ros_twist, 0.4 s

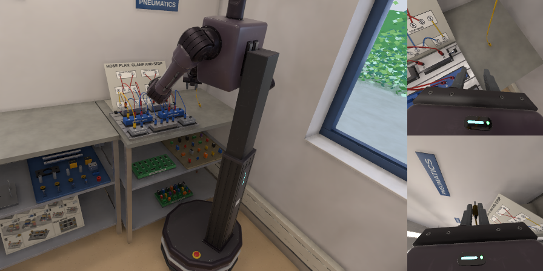R 511 -418 1220, 97 25 5, 11 -20 -97, 13. L 365 -210 1056, 33 -46 -82, -81 -59 0, 40. Base. Camera -481 1031 1612, 43 -75 -51, -82 -56 14

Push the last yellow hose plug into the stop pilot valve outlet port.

right_twist: {linear: {x: -0.044, y: 0.028, z: 0.030}, angular: {x: 0.21, y: -0.09, z: 0.06}}
right_gripper: {position: 0.000}
left_twist: {linear: {x: 0.000, y: 0.000, z: 0.000}, angular: {x: 0.00, y: 0.00, z: 0.00}}
left_gripper: {position: 0.040}
cmd_vel: {linear: {x: 0.000, y: 0.000}, angular: {z: 0.000}}
